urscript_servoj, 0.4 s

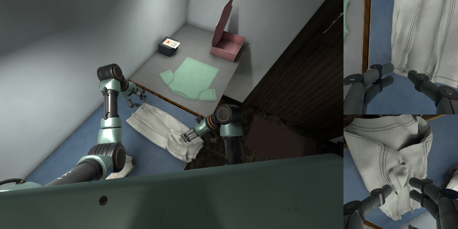R joints -13 -2 127 32 -107 -118, 345 -107 864, 7 54 -84, -64 67 38, 28, tips 0 -23 146, 12 22 147, -12 22 147. L joints 25 -7 85 12 -106 -31, 558 119 868, 7 -31 -95, -79 57 -24, 22, tips 0 20 146, 12 -19 147, -12 -19 147. Torso joints 732. Base. Camera 119 -7 1476, 49 -5 -87, -11 -99 0
servoj([-0.2284, -0.0328, 2.2151, 0.5606, -1.8637, -2.0593]) # right
rq_move(199) # right
set_thumb([0.000, -0.023, 0.146]) # right
set_index([0.012, 0.022, 0.147]) # right
set_middle([-0.012, 0.022, 0.147]) # right
servoj([0.4449, -0.1254, 1.4910, 0.2016, -1.8416, -0.5356]) # left
rq_move(210) # left
set_thumb([0.000, 0.020, 0.146]) # left
set_index([0.012, -0.019, 0.147]) # left
set_middle([-0.012, -0.019, 0.147]) # left
set_torso([0.732])
set_base([0.000, 0.000, 0.0000])

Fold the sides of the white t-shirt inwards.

servoj([-0.2159, -0.0772, 2.1083, 0.5199, -1.7905, -2.0410]) # right
set_index([0.012, 0.022, 0.146]) # right
set_middle([-0.012, 0.022, 0.146]) # right
set_thumb([0.000, 0.019, 0.146]) # left
